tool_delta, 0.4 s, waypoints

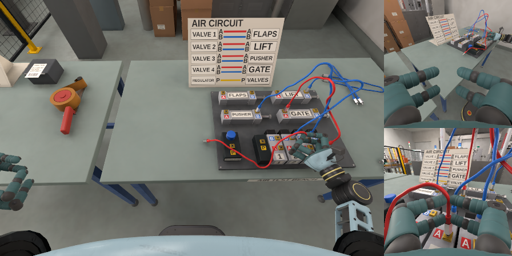R 379 543 324, -32 5 94, 95 -3 33, 2, tips 19 -8 109, 19 10 109, -19 11 107, -19 -10 107. L -362 388 145, 66 34 67, 71 0 -70, 26, tips 19 21 109, 19 -21 109, -19 -21 109, -19 21 109. Base. Head 0 57. Camera 1479, 0 84 54, 100 0 0

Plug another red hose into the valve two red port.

R496500498500500500498t500513489i500481483m500484487r500516486 L500500500500500500501t500500500i500499500m500500500r500500500 B500500500 E499500
